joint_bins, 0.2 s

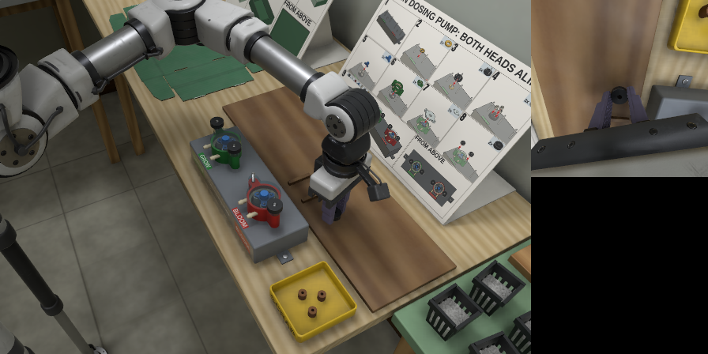R joints -25 98 95 100 83 84 -4, 706 -218 41, 0 0 -100, -94 -33 0, 25. Torso joints 631. Base. Camera 350 -630 706, 32 60 -73, 89 -46 0

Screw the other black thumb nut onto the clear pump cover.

128 132 124 127 123 132 129 38 128 128 128 128
